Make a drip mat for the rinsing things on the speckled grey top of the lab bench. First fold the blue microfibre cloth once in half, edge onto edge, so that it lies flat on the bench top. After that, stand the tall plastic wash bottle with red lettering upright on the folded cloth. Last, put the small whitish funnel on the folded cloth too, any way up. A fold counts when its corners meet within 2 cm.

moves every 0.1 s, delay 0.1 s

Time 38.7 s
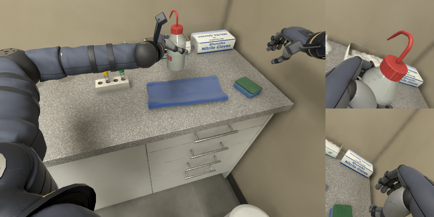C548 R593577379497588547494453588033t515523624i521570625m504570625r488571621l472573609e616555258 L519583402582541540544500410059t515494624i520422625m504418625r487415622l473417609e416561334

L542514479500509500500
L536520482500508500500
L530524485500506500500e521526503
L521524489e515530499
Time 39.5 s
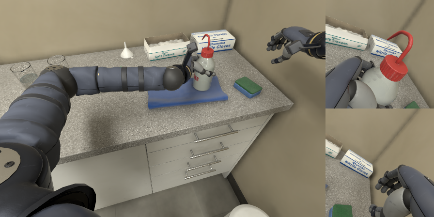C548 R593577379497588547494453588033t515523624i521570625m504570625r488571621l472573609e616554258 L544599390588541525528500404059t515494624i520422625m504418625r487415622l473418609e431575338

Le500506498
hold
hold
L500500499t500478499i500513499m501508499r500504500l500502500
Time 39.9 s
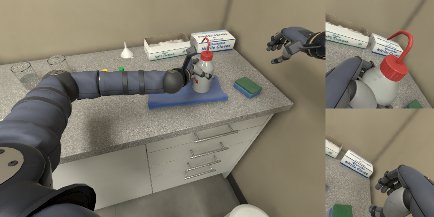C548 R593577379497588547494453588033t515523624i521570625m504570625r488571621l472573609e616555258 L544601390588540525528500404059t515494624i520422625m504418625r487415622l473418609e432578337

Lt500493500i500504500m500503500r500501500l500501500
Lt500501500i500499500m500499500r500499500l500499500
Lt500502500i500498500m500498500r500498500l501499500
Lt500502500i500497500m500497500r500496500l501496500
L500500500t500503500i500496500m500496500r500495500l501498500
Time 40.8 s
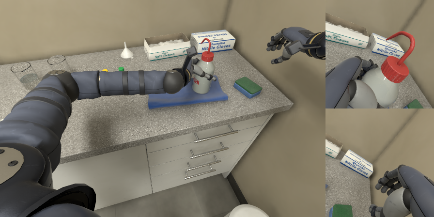C548 R593577379497588547494453588033t515523624i521570625m504570625r488571621l472573609e616555258 L545601390588541525528500404091t515508624i521403626m504402626r487401622l473404606e432578337

hold
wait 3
L500501501
hold
L500501501
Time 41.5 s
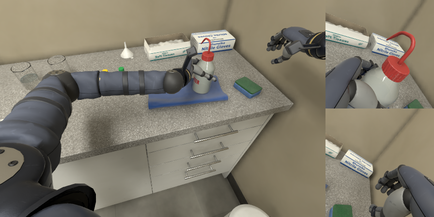C548 R593577379497588547494453588033t515523624i521570625m504570625r488571621l472573609e616555258 L545601390588541525528500404094t515509624i521400626m504400626r488399622l473402606e432578337

hold
hold
hold
hold
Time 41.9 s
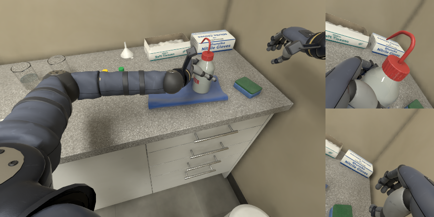C548 R593577379497588547494453588033t515523624i521570625m504570625r488571621l472573609e616555258 L544601390588541525528500404094t515509624i521400626m504400626r488399622l473402606e432578337

L491493497
L482485495
L473478493t500498501
L469474491
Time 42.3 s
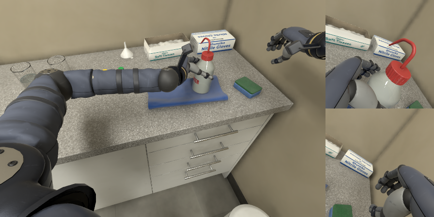C548 R593577379497588547494453588033t515523624i521570625m504570625r488571621l472573609e616555258 L539598389588541525528500404094t515509624i521400626m504400626r488399622l473402606e428576336

L468473490e469479491
L470474490
L475480492500500500500
L482485495
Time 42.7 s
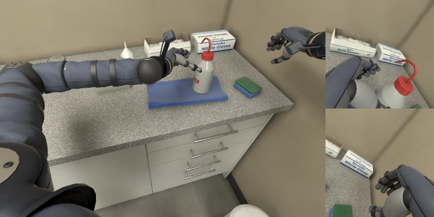C548 R593577379497588547494453588033t515523624i521570625m504570625r488571621l472573609e616555258 L526587385588541526528500404092t515507625i521400626m504400626r488399622l473402606e415568333

L491492498
hold
hold
hold
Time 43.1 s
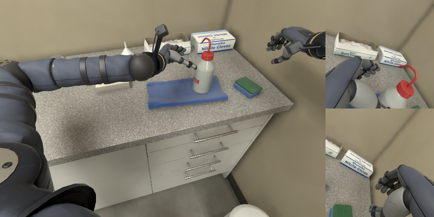C548 R593577379497588547494453588033t515523624i521570625m504570625r488571621l472573609e616555258 L523584384588541526528500404092t515507625i521400626m504400626r488399622l473402606e410566330

hold
L491499509500501504500t500493500i500508500m500507500r500507500l500509503
L481498520501501509500t500489500i500511500m500511500r500511500l500512504
L471496530501502514500i500510499m500511499r500511500l500512502
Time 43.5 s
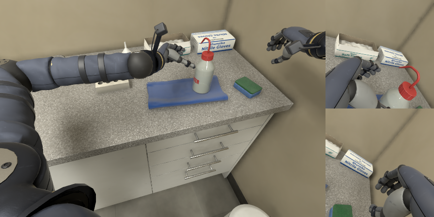C548 R593577379497588547494453588033t515523624i521570625m504570625r488571621l472573609e616555258 L520584387586544525527501404083t515503625i521405626m504403626r488403622l473409608e409565330

L466496536501503517500t500491499i500509499m500511499r500511500l499509500
L464496539502503518500t500490500i500511500m500512500r500511500
L464499540502503517500t500489500i500513500m500512500r500511500l500508499e495484498
L464501539502502516500t500489500i500512500m500512500r500512500l500503500
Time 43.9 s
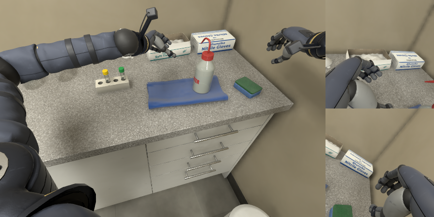C548 R593577379497588547494453588033t515523624i521570625m504570625r488571621l472573609e616555258 L506583402574563523522509403056t515490625i521419625m504419625r488418622l472421610e405559328

L464502539502501516500t500490500i500505500m500507500r500511500l500504500
L466505536502500517500t500491500i500505500m500505500r500506500l500503500
L468505535504500518500t500497500m500504500r500503500
L468507535505500519500i500501500m500500501l500502500
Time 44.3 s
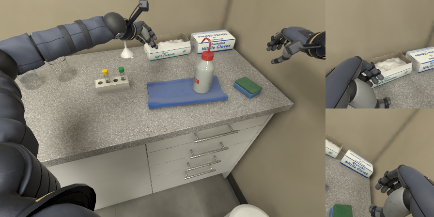C548 R593577379497588547494453588033t515523624i521570625m504570625r488571621l472573609e616555258 L490585418558578524517517403034t515478625i521428625m504428625r488429622l472427609e406555329

L467508536505499519500t500495499i500503500m500502500
L466509538504499519500t500498500i500501500m500501500
L466509538504499518500t500495499i500502499m500502499e517496511
L466510538504499518500t500501500i501500500e519497511
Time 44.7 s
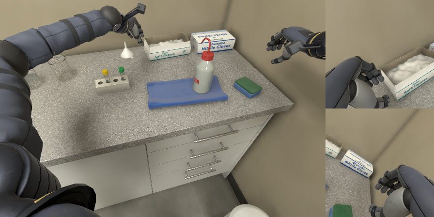C548 R593577379497588547494453588033t515523624i521570625m504570625r488571621l472573609e616555258 L475589435534589529512527404029t515475624i521431625m504430625r488430622l472428609e411555332

L465510538505499518500t500501500e522500512
L466511538505499517500e526502513
L468510536504499516500
L475508528503499514500
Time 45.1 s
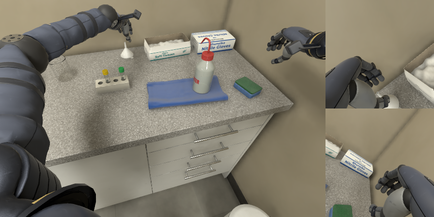C548 R593577379497588547494453588033t515523624i521570625m504570625r488571621l472573609e616555258 L459594451511593534505534406029t515475624i521431625m504431625r488430622l472428609e421554337

L482506520503500510500
L491503511502500505500
hold
hold
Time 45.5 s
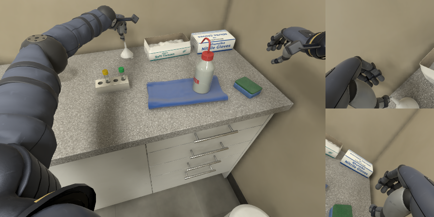C548 R593577379497588547494453588033t515523624i521570625m504570625r488571621l472573609e616555258 L453596458500593537501537407029t515476624i521431625m504431625r488430622l472428609e430556340

hold
L500510500t500499500m500499500r500504500l500504500
L500520499t501492499i499504499m500501500
L501525499t500497500i500503500m500502500
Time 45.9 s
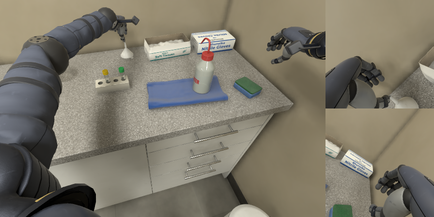C548 R593577379497588547494453588033t515523624i521570625m504570625r488571621l472573609e616555258 L453599458500593537501537407029t515475624i521431625m504431625r488432622l472430609e431557341

L501525500t500495499i500503500m500501500
L500523500t501486496i500507498m500504499
L500518500t499500500i499500500m500500501
L500510499t500495499i500503499m500502500
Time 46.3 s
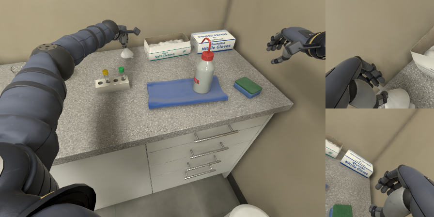C548 R593577379497588547494453588033t515523624i521570625m504570625r488571621l472573609e616555258 L453609458500593537501537407013t516464622i521438624m504434624r488434622l472432609e432561341

Lt499508503i500497502m500500501
Li500498501m500501500
hold
L500500500t500497500i500504500m500504500r500505500l500505500
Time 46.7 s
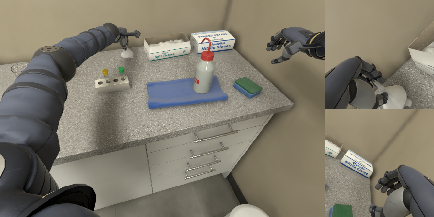C548 R593577379497588547494453588033t515523624i521570625m504570625r488571621l472573609e616555258 L453611458500593537501537407020t515470625i521435625m504434625r488434622l472432609e433563341

Lt500494500i500505500m500505500r500506500
Li500506500m500505500r500506500l500506500
Lt500495500i500506500m500505500r500506500l500506500
Lt500495500i500506500m500505500r500506500l500506500
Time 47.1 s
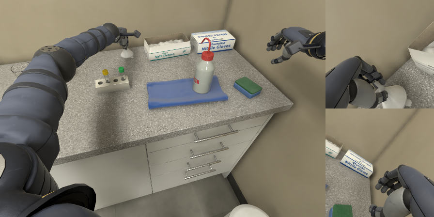C548 R593577379497588547494453588033t515523624i521570625m504570625r488571621l472573609e616555258 L453611458500593537501537407010t515465625i521440626m504439625r488440622l472438609e433563341

Lt500495500i500506500m500505500r500506499l501506500
Lt500499500i500502500m500501500r500506499l501505500
Lt501495498i500503498m500501499
L500499500
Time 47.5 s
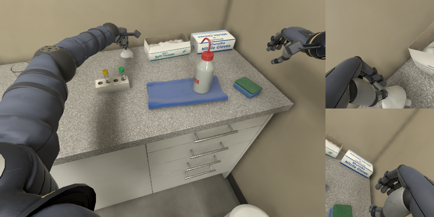C548 R593577379497588547494453588033t515523624i521570625m504570625r488571621l472573609e616555258 L453611458500593537501537407005t515463625i521444626m504442626r488448621l473445610e433563341

L500491500t501493498i500505499m500503499r500503500l500503500
L500482500m500504499
L500478500
L500480499
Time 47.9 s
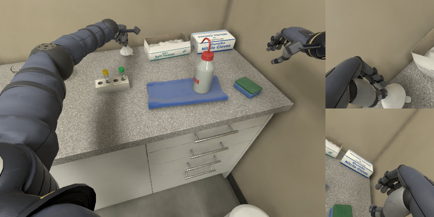C548 R593577379497588547494453588033t515523624i521570625m504570625r488571621l472573609e616555258 L453606458500593537501537407003t515462625i521445626m504444625r488451621l472448610e432561341

L500489499
L500496500
hold
hold
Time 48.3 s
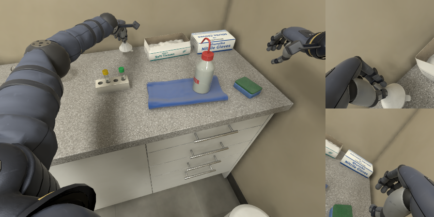C548 R593577379497588547494453588033t515523624i521570625m504570625r488571621l472573609e616555258 L453602458500593537501537407002t515462625i521445626m504444625r488451621l473449610e431559341

L507494491e489490498
L514488481e477486493
L521484471499500500500e473488490
L526484464498500500500
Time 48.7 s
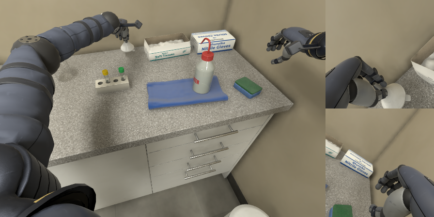C548 R593577379497588547494453588033t515523624i521570625m504570625r488571621l472573609e616554258 L456599453500593537501537407002t516462625i521445626m504444625r488451621l473449610e426556339

L530487460497500500500t499494498
L531492458496500500500
L532496458495500500500
L532498458495500500500e495494497
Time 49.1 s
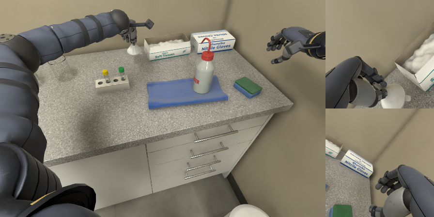C548 R593577379497588547494453588033t515523624i521570625m504570625r488571621l472573609e616555258 L469594436500594534501534406002t515462625i521446626m504444625r488451621l473449610e417553335

L532499458495500500500
L532500458496500500500
L532502458496501500500
L532503458496501500500
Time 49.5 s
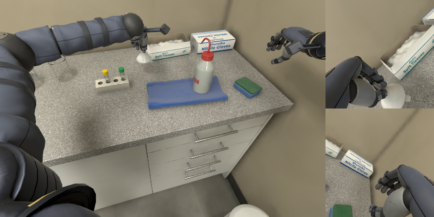C548 R593577379497588547494453588033t515523624i521570625m504570625r488571621l472573609e616555258 L482594418500596529502529404002t515462624i521446626m504444625r488451621l473449610e415552334

L532504458496500500500e510497505
L532504458496500500500e513495506
L532505458496500500500
L531508459496500501500
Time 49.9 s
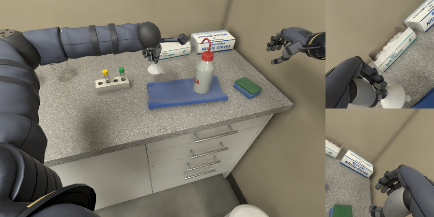C548 R593577379497588547494453588033t515523624i521570625m504570625r488571621l472573609e616554258 L496595400500597524501524403002t515462624i521446626m504444625r488451621l473449610e418550336

L527512464
L522517471498500500500
L515518481
L509517488
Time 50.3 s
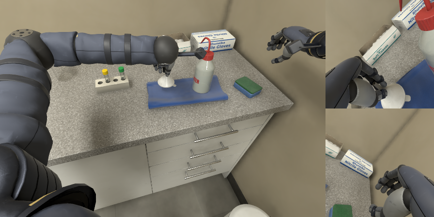C548 R593576379497588547494453588033t515523624i521570625m504570625r488571621l472573609e616554258 L506601386500598521501521402002t515462624i521446626m504444625r488451621l473449610e425552339

L504516494
L501513498e503501501
L500508500e499499500
hold
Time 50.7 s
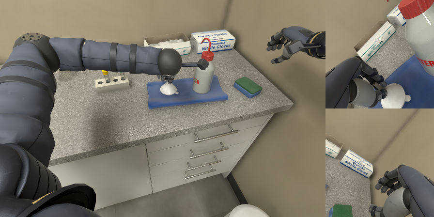C548 R593577379497588547494453588033t515523624i521570625m504570625r488571621l472573609e616555258 L508607384500598521501521402002t515462624i521446626m504444625r488451621l473449610e428555340

hold
hold
hold
Lt499496499m500502499
Lt500498500i500501500m500501500
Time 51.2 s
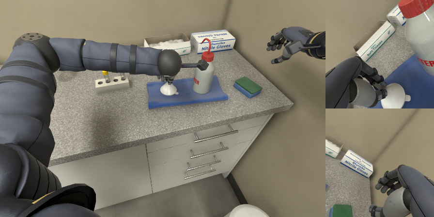C548 R593577379497588547494453588033t515523624i521570625m504570625r488571621l472573609e616555258 L508608384500598521501521402002t515462624i521446626m504444625r488451621l473449610e428555340

Lt500501500i500499500m500499500r500499500l500499500
Lt500502500i500498500m500498500r500498500l500498500
Lt500503500i500496500m500496500r500496500l500496500
Lt500504500i500495500m500495500r500495500l500495500
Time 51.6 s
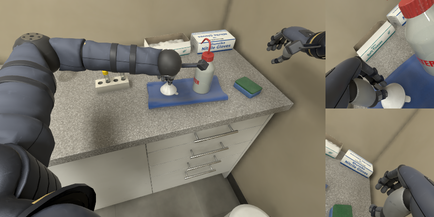C548 R593577379497588547494453588033t515523624i521570625m504570625r488571621l472573609e616554258 L508608384500598521501521402005t515464625i522445626m503443626r488451621l473448610e428554340

Lt500510500i500487500m500490500r500488500l499485500
Li500490500m500493500r500485500l500486500
Lt500506500
Ll501496500
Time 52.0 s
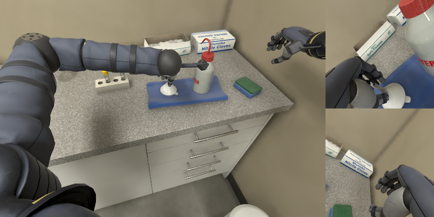C548 R593577379497588547494453588033t515523624i521570625m504570625r488571621l472573609e616554258 L508608384500598521501521402024t515472625i522434626m503434625r488439621l472435610e428554340

Li500500499
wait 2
Lt500499499
L500498500
L500488500
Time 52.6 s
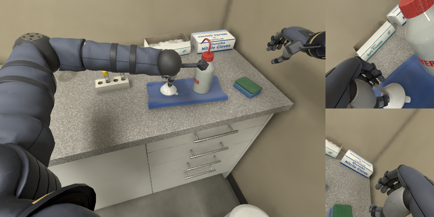C548 R593577379497588547494453588033t515523624i521570625m504570625r488571621l472573609e616554258 L508608384500598521501521402026t515474624i522432625m503433626r488433621l473431610e428554340

L499476500
L495466498
L489462496
L475466493500498500500
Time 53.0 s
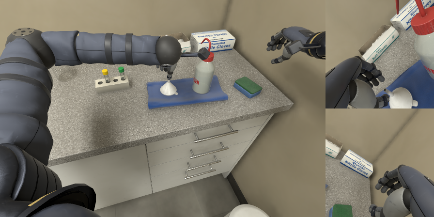C548 R593577379497588547494453588033t515523624i521570625m504570625r488571621l472573609e616554258 L506597383500598521501521402026t515473624i522432625m503433626r488433621l473431610e426552339

L461474490500495500500e468488485
L453479488500494500500e461491480
L451481488499494500500
L451482488499495501500
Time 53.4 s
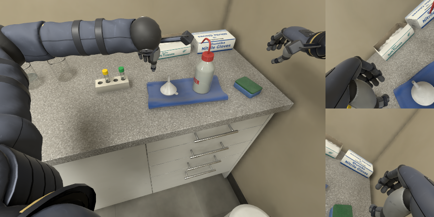C548 R593576379497588547494453588033t515523624i521570625m504570625r488571621l472573609e616554258 L490585379499598521508521403026t515473624i522432625m503433626r488433621l473431610e414547333

L451483488500495501500
L451486487500495500500
L454487488500495500500
L462490490499496500500
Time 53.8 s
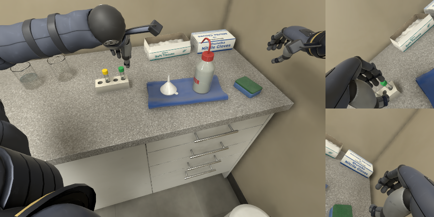C548 R593576379497588547494453588033t515523624i521570625m504570625r488571621l472573609e616554258 L469579374497598521515521403026t515473624i522432625m503433626r488433621l473431610e397548321

L473493493499497501500
L486496497500498501500
hold
hold
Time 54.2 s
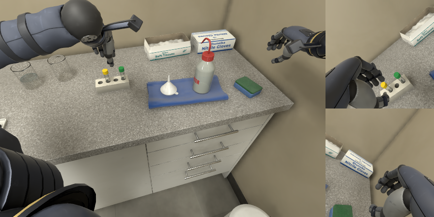C548 R593576379497588547494453588033t515523624i521570625m504570625r488571621l472573609e616554258 L459576371496598521519521404026t515473624i522432625m503433626r488433621l473431610e390550313

hold
hold
hold
hold
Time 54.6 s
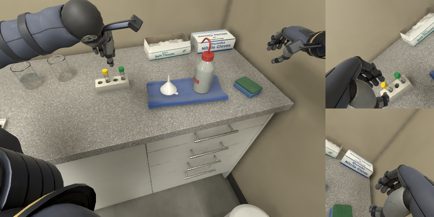C548 R593576379497588547494453588033t515523624i521570625m504570625r488571621l472573609e616554258 L459576371496598521519521404026t515473624i522432625m503433626r488433621l473431610e390550313

hold
hold
hold
hold
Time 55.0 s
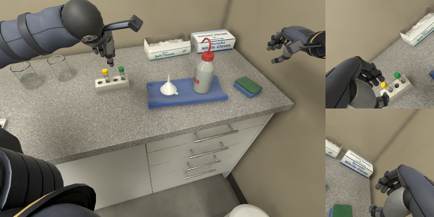C548 R593576379497588547494453588033t515523624i521570625m504570625r488571621l472573609e616554258 L459576371496598520519521404026t515473624i522432625m503433626r488433621l473431610e390550313

done
